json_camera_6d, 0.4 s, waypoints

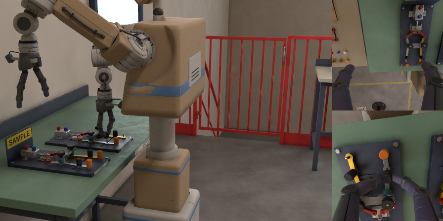R -244 89 1679, 0 96 27, -43 24 -87, 16, tips 0 -17 146, 0 15 146. L -424 -40 1319, 0 96 27, 28 -26 92, 126, tips 0 75 146, 0 -74 147. Base. Camera 1472, 0 -96 -27
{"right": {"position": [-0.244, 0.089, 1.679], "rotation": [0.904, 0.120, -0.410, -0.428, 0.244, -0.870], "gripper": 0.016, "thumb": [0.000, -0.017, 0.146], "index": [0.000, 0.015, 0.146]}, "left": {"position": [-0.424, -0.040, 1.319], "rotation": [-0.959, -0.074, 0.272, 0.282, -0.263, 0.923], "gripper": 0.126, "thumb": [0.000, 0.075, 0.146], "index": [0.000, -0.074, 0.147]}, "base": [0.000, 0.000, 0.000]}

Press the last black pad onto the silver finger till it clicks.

{"right": {"position": [-0.243, 0.090, 1.681], "rotation": [0.904, 0.120, -0.410, -0.427, 0.244, -0.870], "gripper": 0.001, "thumb": [0.000, -0.012, 0.144], "index": [0.000, 0.007, 0.143]}, "left": {"position": [-0.424, -0.041, 1.319], "rotation": [-0.959, -0.074, 0.272, 0.282, -0.262, 0.923], "gripper": 0.126, "thumb": [0.000, 0.075, 0.146], "index": [0.000, -0.074, 0.147]}, "base": [0.000, 0.000, 0.000]}
